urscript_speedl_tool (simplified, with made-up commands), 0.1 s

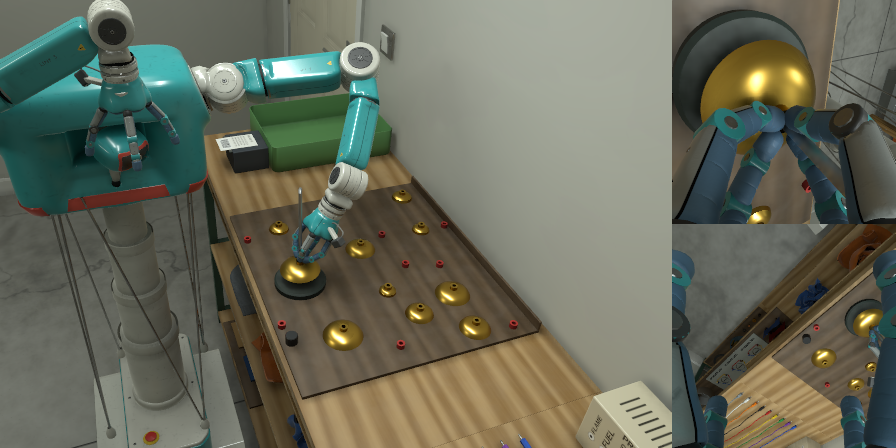R -341 543 953, 0 100 0, 94 0 34, 126, tips 0 -73 123, 72 0 123, 0 72 123, -72 0 123. L -45 909 1096, -46 87 -18, -33 -35 -88, 7, tips 0 10 122, 8 0 122, 0 -10 121, -12 0 123. Base. Camera 998, 2 60 80, 100 -3 0

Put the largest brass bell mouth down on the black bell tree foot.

right: speedl(in_tool([0.000, 0.000, 0.000, 0.00, 0.00, 0.00]), a=5)
right: rq_move(0)
right: set_thumb([0.000, 0.000, 0.000])
right: set_index([0.000, 0.000, 0.000])
right: set_middle([0.000, 0.000, 0.000])
right: set_ring([0.000, 0.000, 0.000])
left: speedl(in_tool([0.019, -0.017, 0.043, 0.00, 0.00, 0.00]), a=5)
left: rq_move(255)
left: set_thumb([0.000, 0.000, 0.000])
left: set_index([0.000, 0.000, 0.000])
left: set_middle([0.000, 0.000, 0.000])
left: set_ring([0.000, 0.000, 0.000])
set_base([0.000, 0.000, 0.00])
